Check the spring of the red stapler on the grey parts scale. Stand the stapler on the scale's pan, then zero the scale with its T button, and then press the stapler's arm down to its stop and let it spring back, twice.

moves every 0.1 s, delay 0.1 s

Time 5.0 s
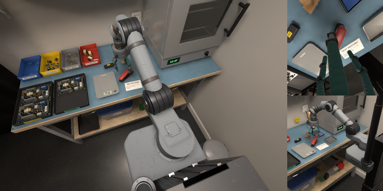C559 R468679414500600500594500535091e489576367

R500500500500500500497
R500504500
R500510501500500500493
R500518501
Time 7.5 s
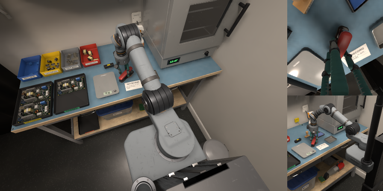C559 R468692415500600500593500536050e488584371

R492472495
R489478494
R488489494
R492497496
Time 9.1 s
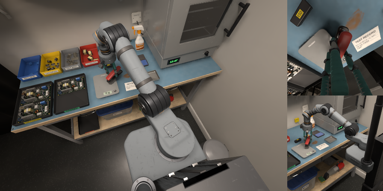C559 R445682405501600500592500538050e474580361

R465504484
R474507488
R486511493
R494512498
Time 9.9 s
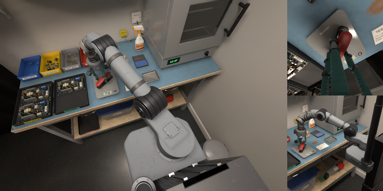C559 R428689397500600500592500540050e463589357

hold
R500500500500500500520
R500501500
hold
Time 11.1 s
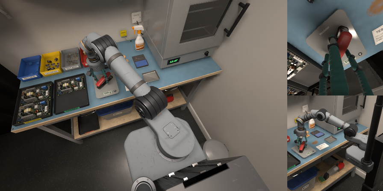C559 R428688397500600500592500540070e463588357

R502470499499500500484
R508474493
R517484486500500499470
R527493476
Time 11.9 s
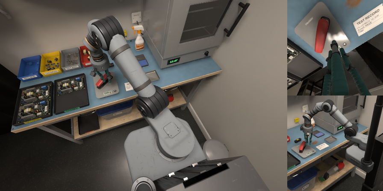C559 R443676384499600501592500540027e474565348

R517524484498500499482
R508530492
R504531497
R501524499
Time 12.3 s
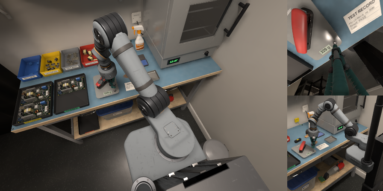C559 R451685376500600500592500540002e475564349

R500515500
R500510500
R500509500
R500508500
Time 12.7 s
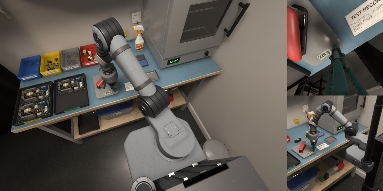C559 R451693376500600499592500540002e473569352

R500507500
R500504500
hold
hold
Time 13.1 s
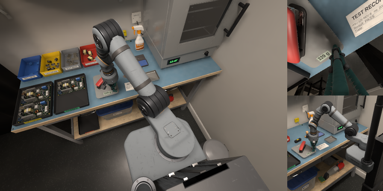C559 R451695376500600500592500540002e472571353

R500498500
R500491500
R500478500
R500467500
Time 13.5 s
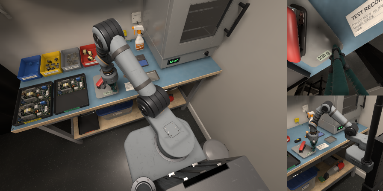C559 R451693376500600500592500540002e473570351

R498463503
R496465508
R490475519
R484487529
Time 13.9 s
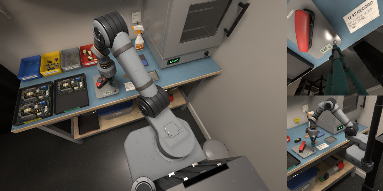C559 R450678378500600500592500540002e477562347

R478498538
R475503542
R477504540
R480503535
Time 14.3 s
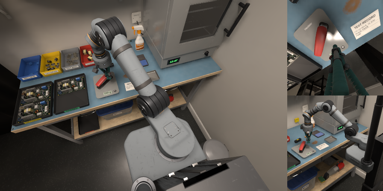C559 R442675392501600498592500540002e474571354

R486502525
R491502515
R495501507
hold
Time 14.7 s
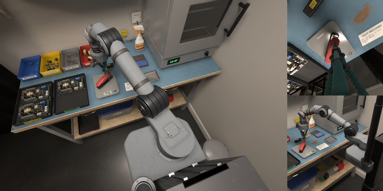C559 R436677403500600499592500540002e470583360

hold
hold
R501505500
R501511500
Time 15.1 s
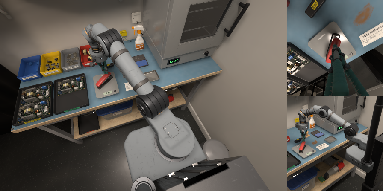C559 R436677404500600500592500540002e470584360

R502515501
R501515502
R501513501
R501512500
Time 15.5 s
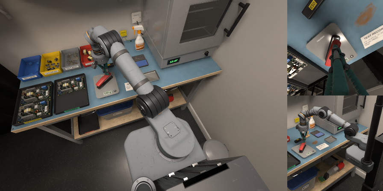C559 R437682405500600500592500540002e470586361

R500508500
R500506499
hold
hold
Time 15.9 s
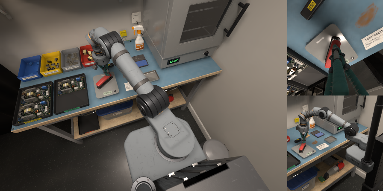C559 R437684405499600500592501540002e469587362

R499502499
R499497498
R499489498
R498483497
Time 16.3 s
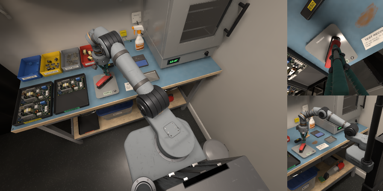C559 R437683405500600500592501540002e470587361

R499484498
R499489498
R500494499
R500499500
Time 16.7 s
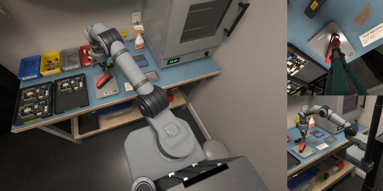C559 R436677404500600500592500540002e470583360

R500505500
R500511500
R500515501
R501516502
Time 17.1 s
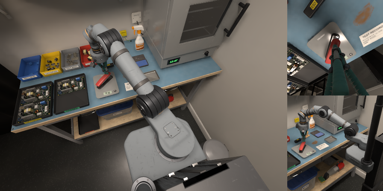C559 R436679404500600499592500540002e470584360

R501514502
R501512501
R500508500
R500506500
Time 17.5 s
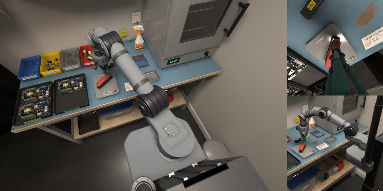C559 R437684405499600500592501540002e469587362

hold
hold
R499500500
R499494499500499499517
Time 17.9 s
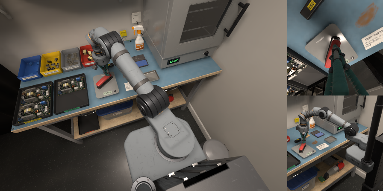C559 R437684405499600500592501540002e469587362

R499484498
R500477497501500500536
R502477493
R506479489500500500540
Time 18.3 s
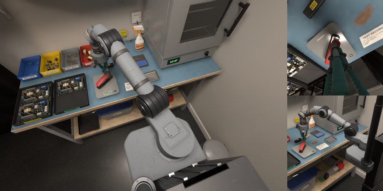C559 R437678404500600500592500540017e470583360

R510483486500500500532
R512486485500500499540
R512487484499500499534
R511487483499500500540
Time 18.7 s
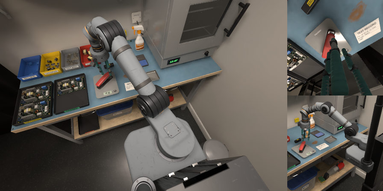C559 R440670398500600501592500540052e474572355

R512487483499500500535
R512487484499500499540
R512488484499500499536
R512488484500500499540
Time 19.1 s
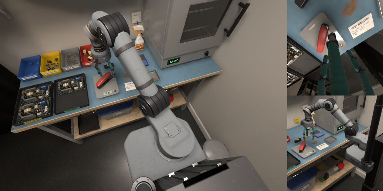C559 R445664391499600500592500540088e478563350

R512488483
R511488484499500500517
R509490486
R507493490499500499505
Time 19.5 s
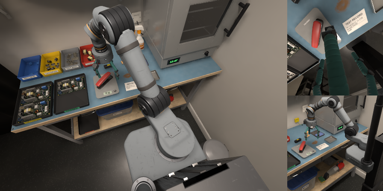C559 R450659384499600501592500540123e483556344

R504496495
hold
hold
hold
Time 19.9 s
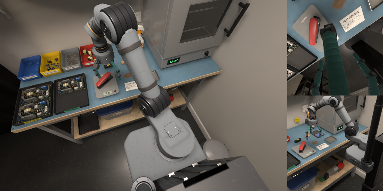C559 R452657381500600500592500540128e485554342

hold
hold
hold
hold
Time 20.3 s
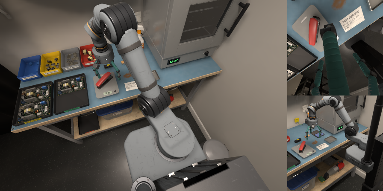C559 R452657381500600500592500540128e485554342

hold
hold
hold
hold
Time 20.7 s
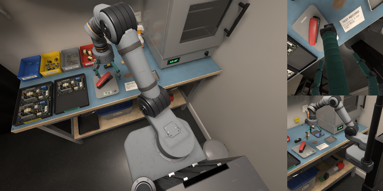C559 R452657381500600500592500540128e484554342

done
